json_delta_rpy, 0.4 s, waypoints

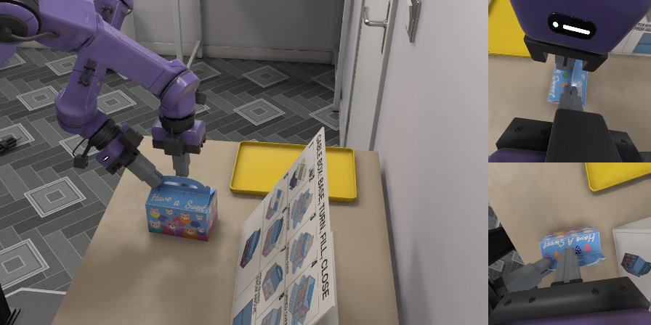R 522 -9 128, 0 4 -100, 99 -10 0, 0. L 467 -21 114, 70 -7 -71, -11 -99 -1, 1. Base. Camera 761 -916 837, -10 80 -59, 99 12 0

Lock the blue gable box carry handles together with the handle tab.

{"right": {"position": {"x": 0.2, "y": 0.3, "z": -4.7}}, "left": {"position": {"x": 0.0, "y": -0.4, "z": -0.7}, "rotation": {"roll": 0.0, "pitch": 0.1, "yaw": -0.1}, "grip": 0.00}, "base": {"forward": -0.2, "left": 0.0, "turn_left": 0.0}}
